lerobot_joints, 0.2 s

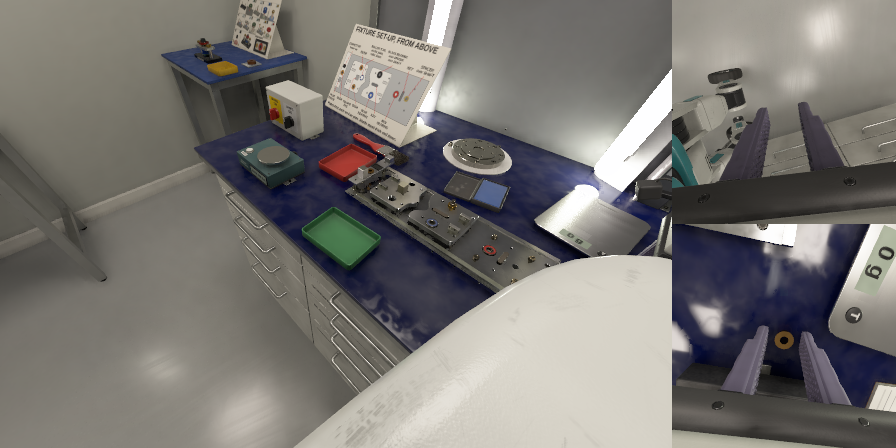R joints 95 139 -100 102 -95 84 -46, 63 -652 22, 0 0 -100, 18 -98 0, 38. L joints 112 61 -93 125 108 -96 154, 351 238 179, 0 0 -100, 100 -3 0, 35. Torso joints 372. Base. Head -34 46. Camera 137 -46 482, 57 -39 -72, -57 -82 0
{"right_j1.pos": 95.4, "right_j2.pos": 138.5, "right_j3.pos": -100.1, "right_j4.pos": 101.9, "right_j5.pos": -95.1, "right_j6.pos": 84.5, "right_j7.pos": -46.5, "right_grip.pos": 30, "left_j1.pos": 111.6, "left_j2.pos": 60.5, "left_j3.pos": -93.3, "left_j4.pos": 125.1, "left_j5.pos": 107.5, "left_j6.pos": -96.3, "left_j7.pos": 153.9, "left_grip.pos": 27, "t1.pos": 371.7, "forward.pos": 0.0, "left.pos": 0.0, "turn_left.pos": 0.0, "pan.pos": -34.4, "tilt.pos": 45.8}

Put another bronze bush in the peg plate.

{"right_j1.pos": 95.4, "right_j2.pos": 138.5, "right_j3.pos": -100.1, "right_j4.pos": 101.9, "right_j5.pos": -95.1, "right_j6.pos": 84.5, "right_j7.pos": -46.5, "right_grip.pos": 26, "left_j1.pos": 111.6, "left_j2.pos": 60.5, "left_j3.pos": -93.3, "left_j4.pos": 125.1, "left_j5.pos": 107.5, "left_j6.pos": -96.3, "left_j7.pos": 153.9, "left_grip.pos": 27, "t1.pos": 371.7, "forward.pos": 0.0, "left.pos": 0.0, "turn_left.pos": 0.0, "pan.pos": -34.4, "tilt.pos": 45.8}
